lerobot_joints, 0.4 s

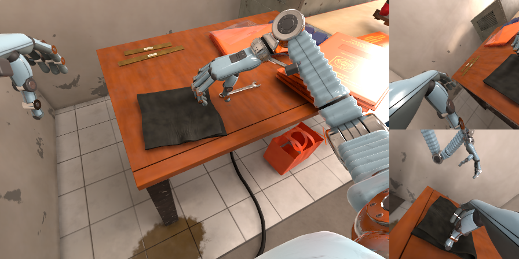R joints 33 51 9 90 93 -93 -58, 529 -272 78, 0 0 -100, 31 95 0, 52, tips 16 55 128, 25 124 127, 7 123 127, -11 124 123, -28 127 106. L joints 57 29 -3 126 35 -111 24, 570 102 222, 0 0 -100, -95 31 0, 108, tips 16 -23 126, 25 -155 127, 7 -155 127, -11 -156 122, -28 -156 103. Torso joints 247. Camera 168 -32 476, 56 -26 -79, -43 -90 0
{"right_j1.pos": 32.7, "right_j2.pos": 51.1, "right_j3.pos": 9.3, "right_j4.pos": 89.5, "right_j5.pos": 93.0, "right_j6.pos": -92.6, "right_j7.pos": -57.6, "right_grip.pos": 49, "right_thumb_x.pos": 16.2, "right_thumb_y.pos": 54.5, "right_thumb_z.pos": 127.7, "right_index_x.pos": 25.1, "right_index_y.pos": 123.6, "right_index_z.pos": 127.1, "right_middle_x.pos": 6.6, "right_middle_y.pos": 123.4, "right_middle_z.pos": 127.1, "right_ring_x.pos": -11.2, "right_ring_y.pos": 124.1, "right_ring_z.pos": 122.5, "right_little_x.pos": -27.7, "right_little_y.pos": 126.6, "right_little_z.pos": 106.3, "left_j1.pos": 56.8, "left_j2.pos": 29.2, "left_j3.pos": -3.2, "left_j4.pos": 125.7, "left_j5.pos": 35.3, "left_j6.pos": -111.0, "left_j7.pos": 23.7, "left_grip.pos": 100, "left_thumb_x.pos": 16.1, "left_thumb_y.pos": -22.9, "left_thumb_z.pos": 126.4, "left_index_x.pos": 24.9, "left_index_y.pos": -155.2, "left_index_z.pos": 127.3, "left_middle_x.pos": 6.5, "left_middle_y.pos": -155.1, "left_middle_z.pos": 127.3, "left_ring_x.pos": -11.4, "left_ring_y.pos": -155.8, "left_ring_z.pos": 122.5, "left_little_x.pos": -28.0, "left_little_y.pos": -155.7, "left_little_z.pos": 103.1, "t1.pos": 247.0}

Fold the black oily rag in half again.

{"right_j1.pos": 35.6, "right_j2.pos": 51.4, "right_j3.pos": 7.7, "right_j4.pos": 84.1, "right_j5.pos": 94.6, "right_j6.pos": -95.9, "right_j7.pos": -63.8, "right_grip.pos": 49, "right_thumb_x.pos": 16.2, "right_thumb_y.pos": 55.2, "right_thumb_z.pos": 127.9, "right_index_x.pos": 25.0, "right_index_y.pos": 123.6, "right_index_z.pos": 127.0, "right_middle_x.pos": 6.1, "right_middle_y.pos": 123.4, "right_middle_z.pos": 127.9, "right_ring_x.pos": -11.2, "right_ring_y.pos": 124.3, "right_ring_z.pos": 122.8, "right_little_x.pos": -27.7, "right_little_y.pos": 126.8, "right_little_z.pos": 106.3, "left_j1.pos": 56.9, "left_j2.pos": 29.2, "left_j3.pos": -3.2, "left_j4.pos": 125.7, "left_j5.pos": 35.4, "left_j6.pos": -111.0, "left_j7.pos": 23.7, "left_grip.pos": 100, "left_thumb_x.pos": 16.1, "left_thumb_y.pos": -22.9, "left_thumb_z.pos": 126.3, "left_index_x.pos": 24.9, "left_index_y.pos": -155.2, "left_index_z.pos": 127.3, "left_middle_x.pos": 6.5, "left_middle_y.pos": -155.1, "left_middle_z.pos": 127.3, "left_ring_x.pos": -11.4, "left_ring_y.pos": -155.8, "left_ring_z.pos": 122.5, "left_little_x.pos": -28.0, "left_little_y.pos": -155.7, "left_little_z.pos": 103.1, "t1.pos": 247.0}
